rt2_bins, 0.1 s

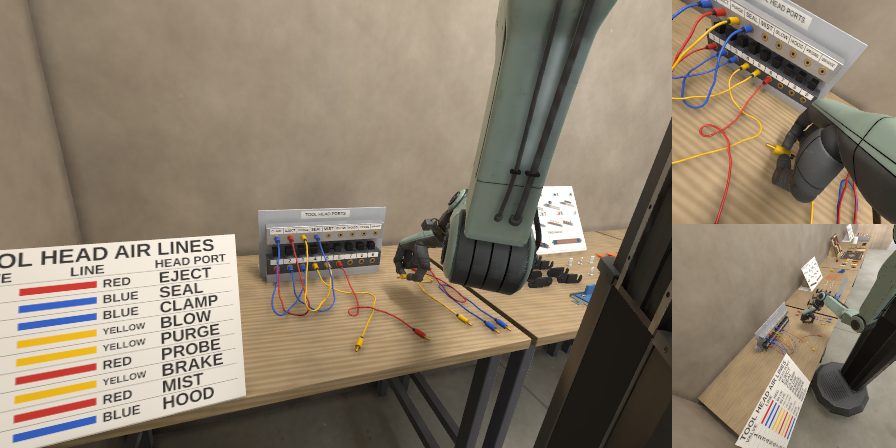R 243 -382 82, 4 24 -97, 76 -63 -12, 1, tips 22 42 128, 25 69 130, 8 54 76, -13 51 68. Base. Camera 103 386 491, 41 -85 -32, -89 -45 6

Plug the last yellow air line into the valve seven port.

0 138 126 137 132 131 110 254 128 128 128 128 128 128 128 128 128 128 128 128 128 128 128
